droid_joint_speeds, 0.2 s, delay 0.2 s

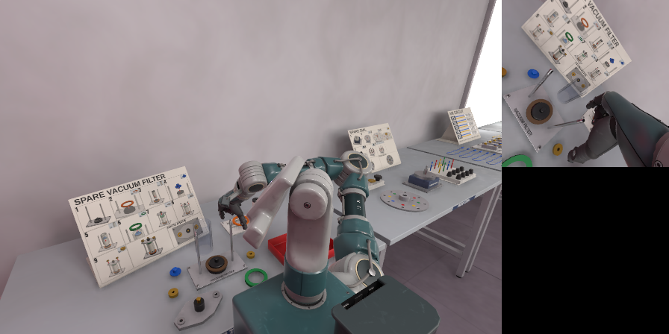R joints 125 44 -97 123 85 -79 57, 463 -60 171, 5 -16 -99, 94 35 -1, 60, tips 15 -4 124, 15 98 126, 6 43 74, -10 41 66, -21 39 59. Torso joints 564. Base. Camera -204 253 657, 80 -47 -37, -51 -86 -2

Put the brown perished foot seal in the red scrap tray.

[-0.18, -0.31, -0.11, 0.08, -0.29, -0.03, 0.56, 0.37, 0.000, 0.000, 0.000, 0.000, 0.000, 0.000, 0.000, 0.000, 0.000, 0.000, 0.000, 0.000, 0.000, 0.000, 0.000, 0.000, 0.000, 0.000, 0.00]
